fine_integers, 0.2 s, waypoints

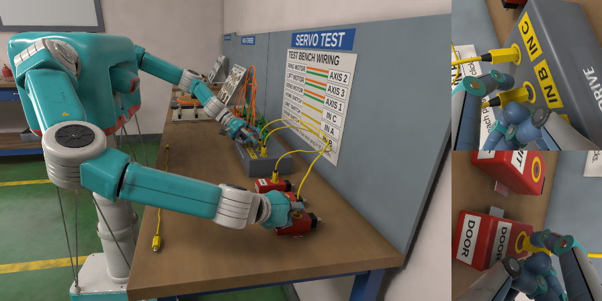R 615 -444 876, 73 50 -46, 67 -41 61, 0, tips 0 26 79, 14 0 124, 0 16 125, 16 0 92. L 583 -84 904, 68 -49 -55, -73 -38 -57, 0, tips 0 -26 78, 26 0 123, 0 -26 123, 14 0 92. Base. Camera 426 -950 1256, 5 92 -39, 100 -5 0
61501,-44399,87594,20322,16517,15786,0,0,2597,7859,1383,0,12445,0,1626,12492,1556,0,9199,58290,-8406,90401,-20992,17238,-14656,0,0,-2604,7837,2598,0,12304,0,-2633,12331,1447,0,9232,0,0,0

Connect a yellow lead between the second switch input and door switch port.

61513,-44417,87503,20332,16530,15760,0,0,2327,8523,2083,0,12445,0,2226,12492,2028,0,8144,58302,-8425,90388,-20995,17238,-14655,0,0,-2344,8456,2661,0,12253,0,-2619,12337,1773,0,8383,0,1,0
